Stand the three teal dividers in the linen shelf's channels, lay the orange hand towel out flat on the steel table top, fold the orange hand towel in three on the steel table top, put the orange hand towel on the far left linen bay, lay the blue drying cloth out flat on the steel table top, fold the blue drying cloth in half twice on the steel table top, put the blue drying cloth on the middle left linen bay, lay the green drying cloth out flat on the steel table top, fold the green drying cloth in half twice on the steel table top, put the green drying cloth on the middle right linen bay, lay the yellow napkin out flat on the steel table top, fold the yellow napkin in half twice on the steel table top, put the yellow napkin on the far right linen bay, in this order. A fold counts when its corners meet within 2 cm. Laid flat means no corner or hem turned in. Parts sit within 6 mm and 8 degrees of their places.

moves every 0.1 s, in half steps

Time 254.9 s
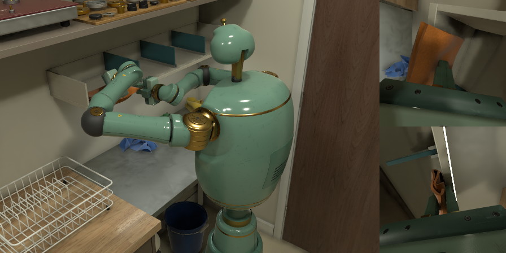C529 R436657631417507556506600496014e516657664 L408655607436558550454419536000e425636511

hold
hold
L500492500500500498514
L501480498500500498508
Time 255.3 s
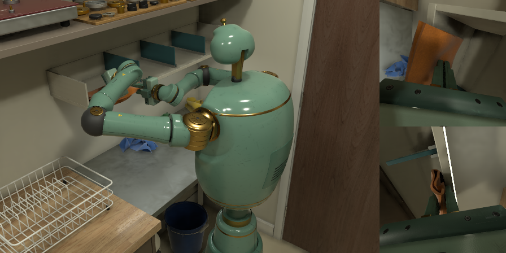C529 R436657631417507556505600496013e515657664 L408653607436559550454419536013e425636511

L504472493
L505468488500500502507
L508472483500504502500
L512482476501506504508
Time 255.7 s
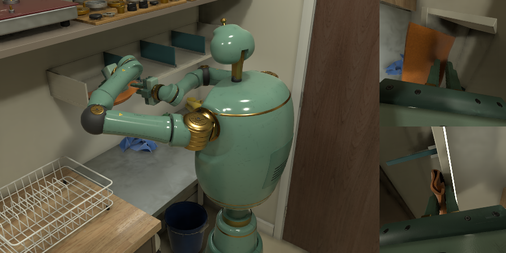C529 R436657631417507556505600496013e515657664 L410648605437558551455419537022e426633509

L518488466503508505500
L523490459505510505508
L522494457505510503500
L521500460503508503517
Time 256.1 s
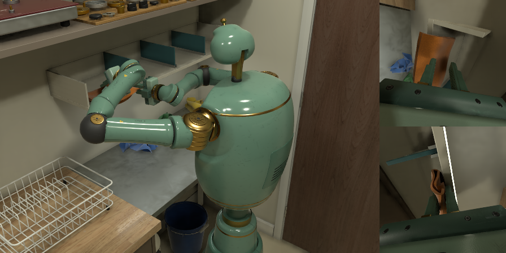C529 R436657631417507556505600496013e516657664 L414646596438554557460416537043e428635499

L520510464503506503500
L519520468502502501511
L512530481503500503500
L502538491505500505503
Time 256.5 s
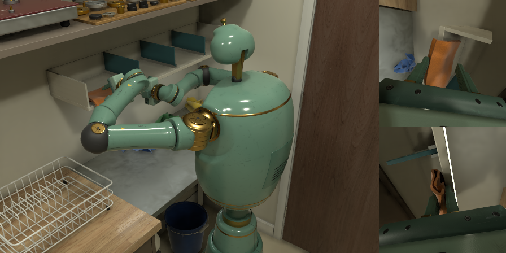C529 R436657631417507556505600496013e516657664 L417650591438551559463414536058e430639491

L498536499508500508500
L495532503511500512500
L493524506509500510500
L493518506506500507500
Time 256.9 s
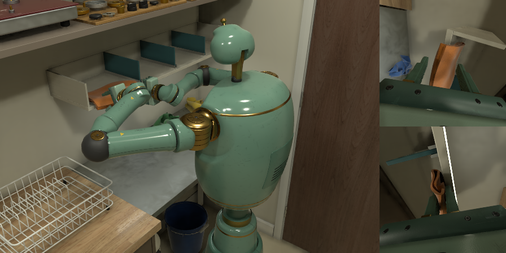C529 R436657631417507556505600496013e516657664 L416658591435542563470409529061e430645488

L497510503
L498504500502500501504
L500500500
L502500500500500500497
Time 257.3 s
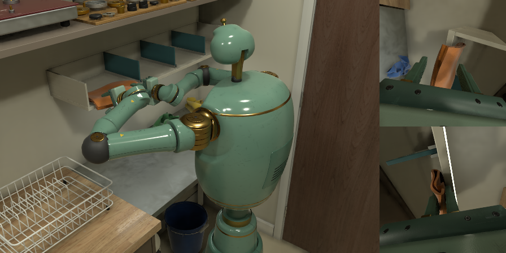C529 R436657631417507556505600496013e515657664 L415659591434541563471409528065e430646488

hold
hold
L500498500
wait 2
L486500512508498508500
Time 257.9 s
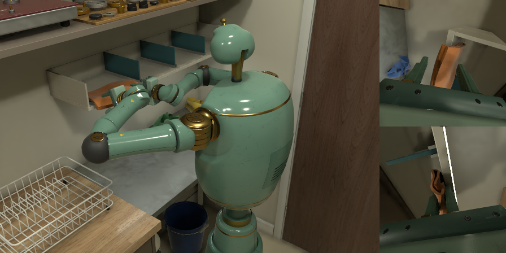C529 R436657631417507556505600496013e515657664 L416659591434541563470409528062e430646488

L473500523517494516496
L466500527520492520500
L469498524518494520500e493518520
Re500494500 L483498515510496514500
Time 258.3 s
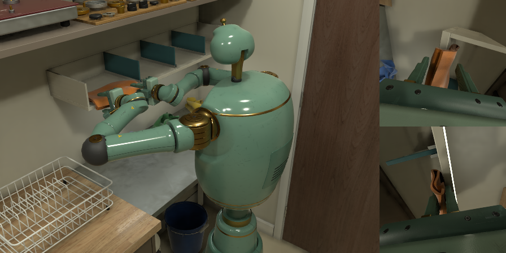C529 R436657631417507556505600496013e515657664 L409659597427524564482403516058e428650492

hold
hold
hold
hold
hold
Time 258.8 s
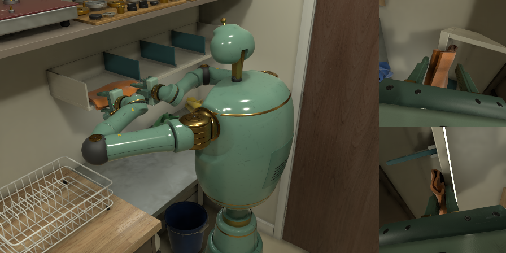C529 R436657631417507556505600496013e516656664 L408659597426521564484402514058e428650493

R502502500500500500509 L502498500502500500489
R502504500500500500514 L502496500502500500477
R502506500500500498510
R502502500500500500510 L500496498500500500490
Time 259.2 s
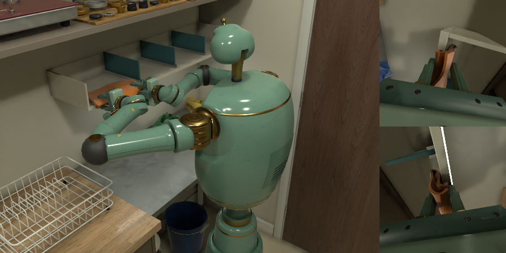C529 R436658631417507556506600496025e516657664 L408658597426521564484402513035e428650493

R502502500 L501496498500500500490
R502504500500500500524 L502496500500500500490
R502504500 L502496500500500500490
R502504500500500500513 L500496500500500500490
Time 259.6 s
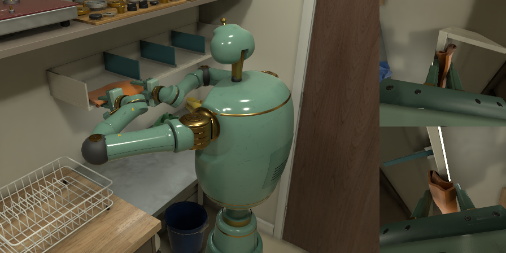C529 R436659631417507556506600496049e516658664 L408658597426521564484402513017e428650493

L500496500500500500491
R501502498 L502496500500500500492
L501498498500500500494
L501500498500500500493
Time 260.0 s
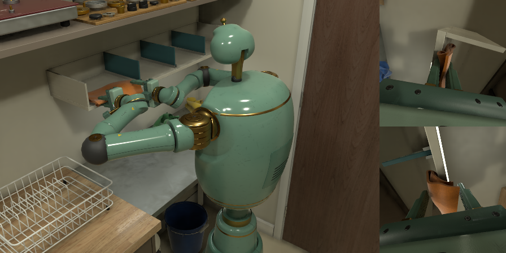C529 R436660631417507556506600496062e516658664 L408657597426521564484402513012e428650492

L502500500498500500494
L500500500498500500494
L500500500500500500494
hold
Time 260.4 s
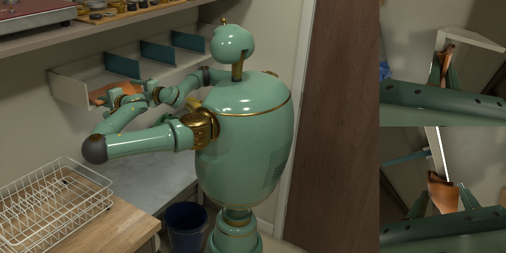C529 R436660631417507556506600496062e516658664 L408657597426521564484402514012e428650492

hold
R502498500503500503503
R504498499506500509496
R504496499510500514500
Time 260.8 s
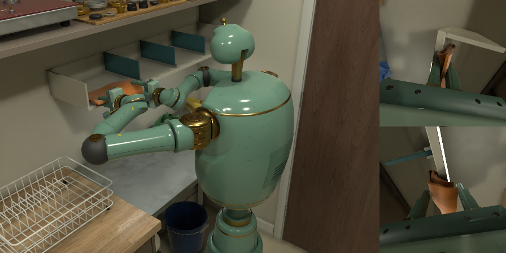C529 R436659630417502556501600499058e516659664 L408657597426521564484402514012e428650492

R505494497510500516500
R509492494510500514500
R512494491507500511496
R514492490504500507500
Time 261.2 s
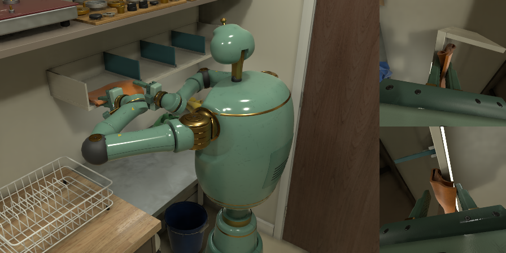C529 R438658629417491556493600505054e516660663 L408657597426521564484402514012e428650492

R514492490
R515490492
R511488493500500500494e498498499
R507488496e498492499
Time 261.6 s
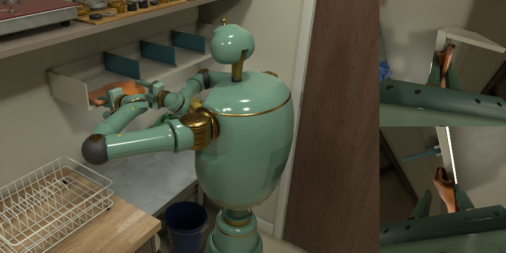C529 R441656628417490555491599505048e516661663 L408657597426521564484402514012e428650492

R503488497
R502488500
R502490500
hold
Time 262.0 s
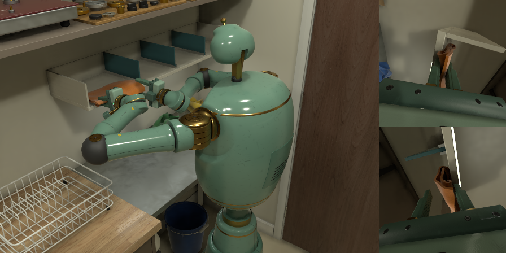C529 R441654627417490555491599505048e515660663 L408657597426521564484402514012e428650492

R500498500500502500503
hold
hold
R502498500500498500494
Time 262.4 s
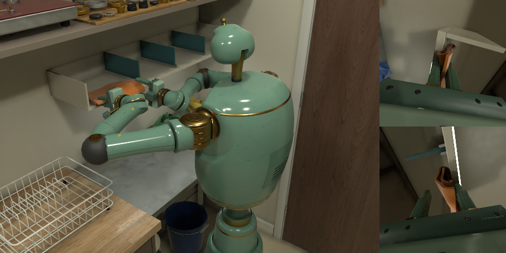C529 R441654627418490556491599505051e515660663 L408657597426521564484402514012e428650492

hold
hold
R500500500
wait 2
R503502495500500500503
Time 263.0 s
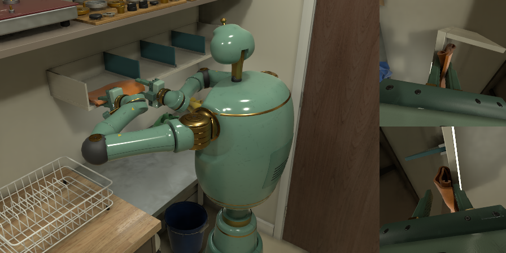C529 R441654627417490555491599505045e515660663 L408657597426521564484402514012e428650492

R504508493500500500508
R506514490
R506518490500500500507
R503518489
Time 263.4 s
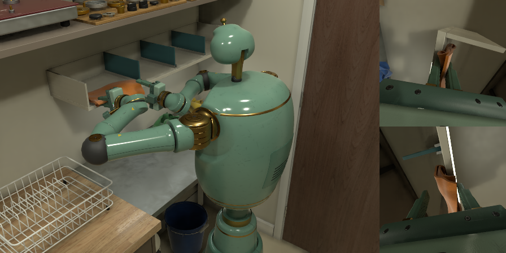C529 R442657626417490555491599505060e515663662 L408657597426521564484402514012e428650492

R499516488502500501500
R494514485506500507500
R488512485507498513504
R483510482510496514500
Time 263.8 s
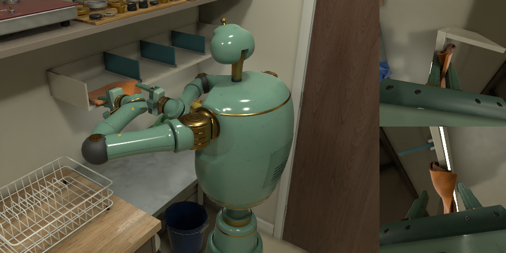C529 R441660623418484555487599509064e514665659 L408657597426521564484402514012e428650493

R480506480510496514500
R481502484507496513500e488486485
R483500490506498509500
R483498498
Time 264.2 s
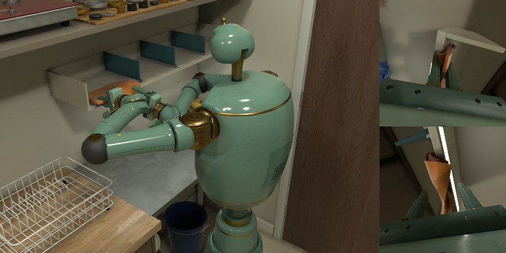C529 R436661619419473552477596514064e511663656 L408657597426521564484402514012e428650492

R482500503500498502503
R483500504
R489500505500500500495
R495498503
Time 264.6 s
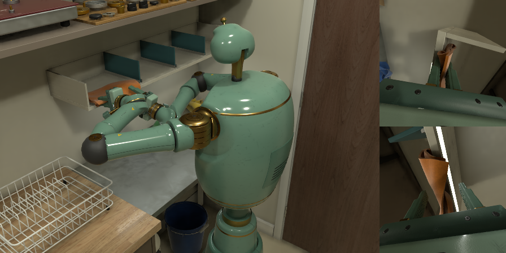C529 R433661620419472551476596514067e510661655 L408657597426521564484402514012e428650492

hold
hold
hold
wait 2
R497498497500500500493
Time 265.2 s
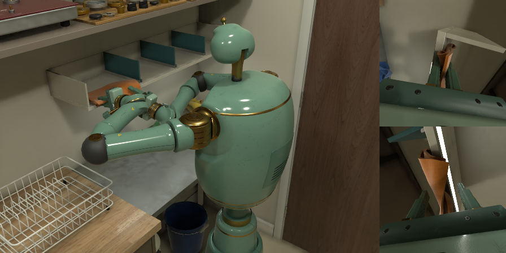C529 R432661620419472551476596514060e510661655 L408657597426521564484402514012e428650492

R492496494500500500485
R491496496
R492496500500500500489
R494496501
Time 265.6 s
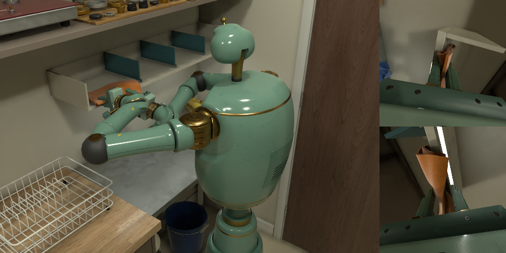C529 R430660620419472551476596514036e509660654 L408657597426521564484402514012e428650492

R497494503500500498489
R497494505
R497494505497500497490
R495492503494500493490
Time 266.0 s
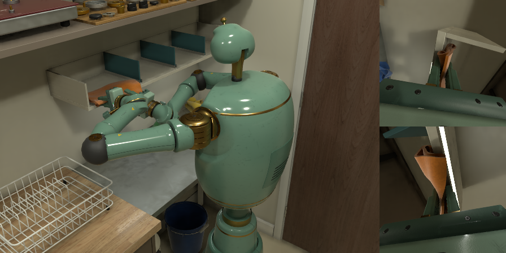C529 R429659621418475552478597513015e509659654 L408657597426521564484402514012e428650492

R497494503493500487492e499482504
R497494503492500485492
R499494502492500485495
R499496502494500491495
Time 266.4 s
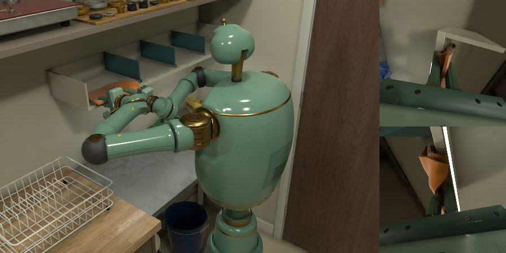C529 R429657621416486553488599508008e509656655 L408657597426521564484402514012e428650493

R500500500
hold
hold
R500492502497500497500 L502492501500500502500
R500484502496500493500 L502484501503500503500
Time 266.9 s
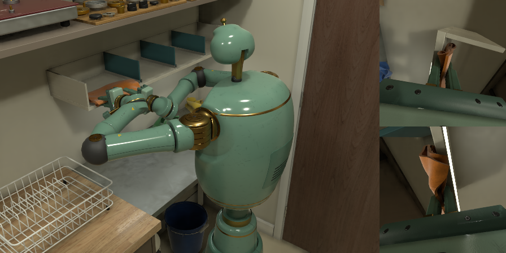C529 R429657621416487553489599507008e509655655 L408657597426520564485402514012e428650493

R501476504493500487500 L500476502505500503500
R501468506490500484500 L499470502505500505500
R500462508487500483500e504466509 L499464504506500507500
R499458511487500483500 L499460504506500509500
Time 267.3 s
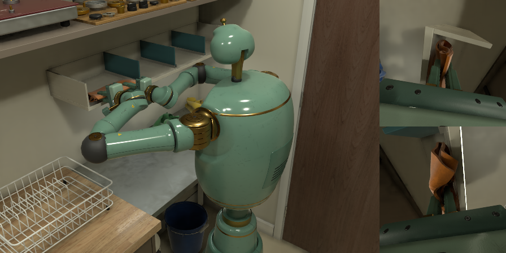C529 R429652622415498553498600501008e510650657 L408652598425516565488401511012e428649493

R497458511489500482500 L500458506
R496458509492500485500 L498456509503500503500
R497458513494500491500 L497454511
R496456517497500495500 L493454514500500498500
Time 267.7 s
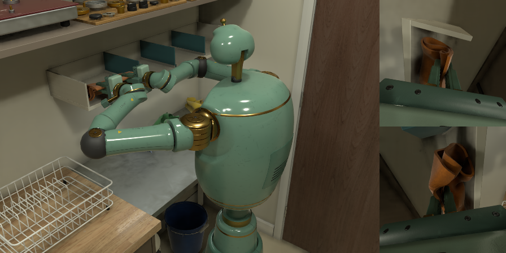C529 R427642625416512553510599494008e511644658 L407641600425512565491401508012e427646496

R492456518497500495500 L492454517497500497500
R489456521497500495500 L488454519497500497500
R487458522497500497500e509466504 L485460520497500497500e500472523
R486464524497500497500 L485464522497500497500
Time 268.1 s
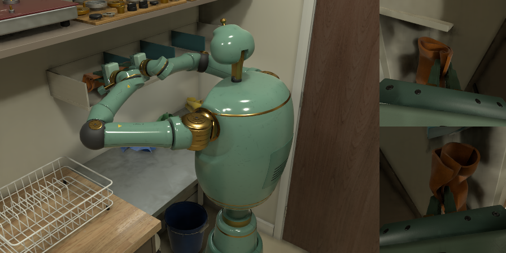C529 R425632629416516552513599491008e512637658 L405632604425516565488401510012e426640501

R486468524497500495500 L483466523497500497500
R484472527497500495500 L482472525497500495500
R481476530497500495500 L480474528497500495500
R477478531497500495500 L476478529495500497500
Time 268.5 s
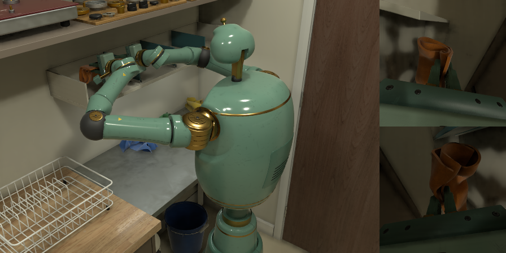C529 R421626635417520552517598489008e513633659 L400626610426520564485402513012e426636507

R477480531 L474482529495500497500
R476486529499500496500 L476486527497500497500
R481490523499500496500 L481490521499500496500
R486494516 L485494514
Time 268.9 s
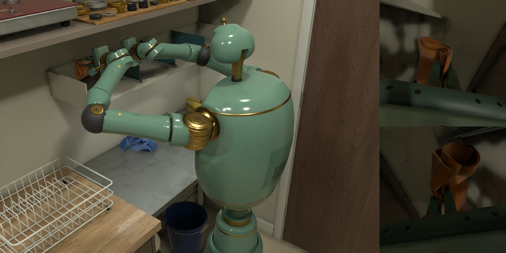C529 R416623641418523552520597487008e513631658 L395623616426523564482403515012e425634513

R494496508500500498500 L493498506
L498500500
hold
L500500500498500499500
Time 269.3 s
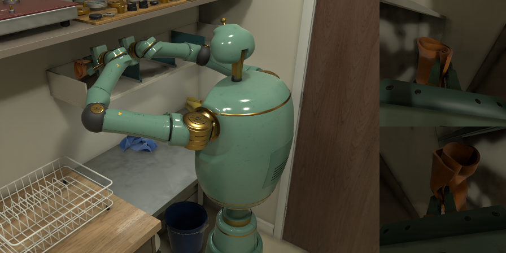C529 R415623642418524552520597487008e513631657 L394622617427523564482403515012e425634514

hold
hold
L501498498
hold
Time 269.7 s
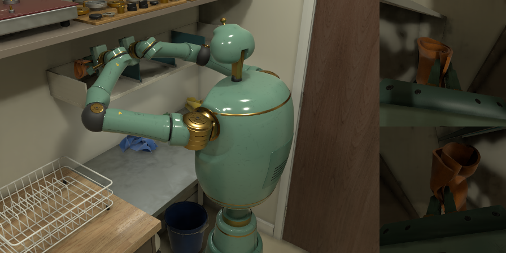C529 R415623642418524552520597487008e513631657 L394623617427524564482403516012e425634514

hold
hold
L500500500500500500500
hold
